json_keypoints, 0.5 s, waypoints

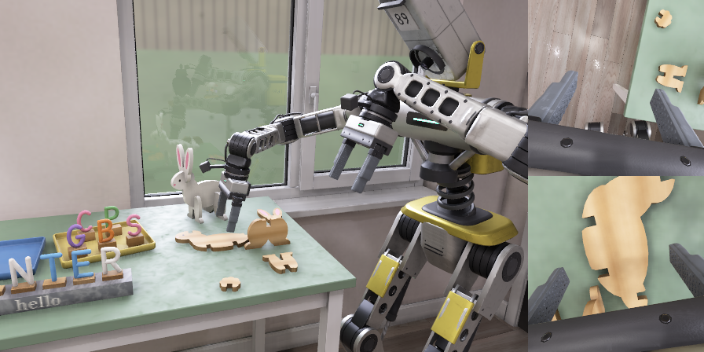R 500 -306 833, 22 -5 -97, -21 -98 0, 110. L 416 66 1035, 40 -9 -91, -21 -98 1, 80. Base. Camera 967 653 1267, -50 -82 -28, -86 52 2
{"right": {"points": [473.8, -300.2, 949.5, 513.7, -242.1, 832.7, 486.7, -369.1, 832.5]}, "left": {"points": [368.2, 77.7, 1144.6, 405.7, 17.3, 1035.7, 427.1, 115.3, 1034.9]}, "base": [0.0, 0.0, 0.000]}

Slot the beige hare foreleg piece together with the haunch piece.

{"right": {"points": [485.9, -301.9, 892.0, 525.9, -243.7, 775.2, 498.8, -370.8, 775.0]}, "left": {"points": [368.3, 77.3, 1144.7, 405.8, 17.3, 1035.6, 427.0, 115.3, 1035.0]}}
